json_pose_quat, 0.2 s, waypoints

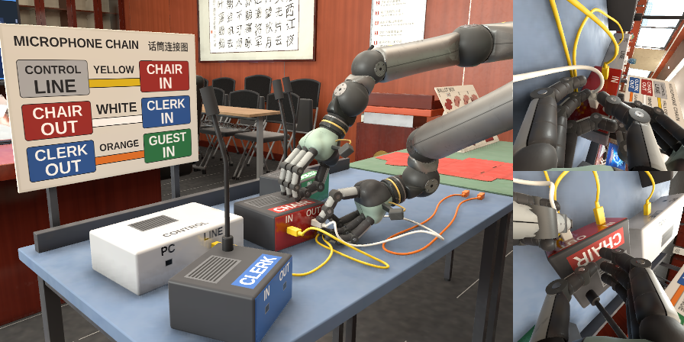R 801 29 876, 46 35 -82, 65 50 57, 3, tips 0 -10 144, 23 10 147, 0 10 147, -23 10 147. L 739 65 829, 85 42 -30, 27 13 95, 7, tips 0 6 142, 23 -26 147, 0 -18 150, -23 19 112. Base. Camera 728 960 1135, 16 -96 -22, -99 -17 0
{"right": {"position": [0.801, 0.029, 0.876], "rotation": [0.136, 0.420, 0.856, 0.268], "gripper": 0.003, "thumb": [0.000, -0.010, 0.144], "index": [0.023, 0.010, 0.147], "middle": [0.000, 0.010, 0.147], "ring": [-0.023, 0.010, 0.147]}, "left": {"position": [0.739, 0.065, 0.829], "rotation": [0.312, 0.425, 0.685, 0.503], "gripper": 0.007, "thumb": [0.000, 0.006, 0.142], "index": [0.023, -0.026, 0.147], "middle": [0.000, -0.018, 0.150], "ring": [-0.023, 0.019, 0.112]}, "base": [0.000, 0.000, 0.000]}

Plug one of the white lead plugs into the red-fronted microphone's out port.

{"right": {"position": [0.800, 0.029, 0.870], "rotation": [0.135, 0.420, 0.857, 0.266], "gripper": 0.014, "thumb": [0.000, -0.021, 0.148]}, "left": {"position": [0.739, 0.067, 0.829], "rotation": [0.311, 0.423, 0.684, 0.506], "gripper": 0.000, "thumb": [0.000, 0.002, 0.141], "middle": [0.000, -0.005, 0.145]}}
